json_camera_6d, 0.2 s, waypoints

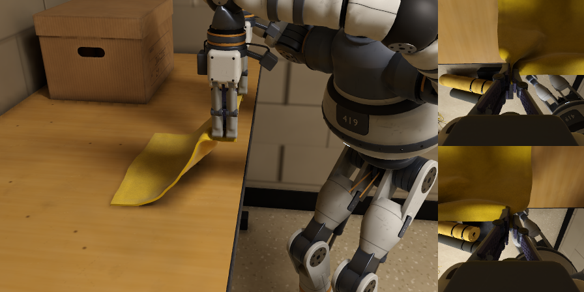R 42 -137 973, -1 89 46, 14 -45 88, 6. L 11 -35 777, -1 89 46, 14 -46 88, 4. Camera 494, 0 -89 -46
{"right": {"position": [0.042, -0.137, 0.973], "rotation": [-0.990, -0.070, 0.124, 0.142, -0.454, 0.880], "gripper": 0.006}, "left": {"position": [0.011, -0.035, 0.777], "rotation": [-0.989, -0.073, 0.125, 0.145, -0.457, 0.878], "gripper": 0.004}}

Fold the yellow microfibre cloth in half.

{"right": {"position": [0.046, -0.145, 0.969], "rotation": [-0.991, -0.065, 0.119, 0.135, -0.456, 0.880], "gripper": 0.004}, "left": {"position": [0.016, -0.043, 0.774], "rotation": [-0.991, -0.069, 0.118, 0.136, -0.458, 0.878], "gripper": 0.002}}
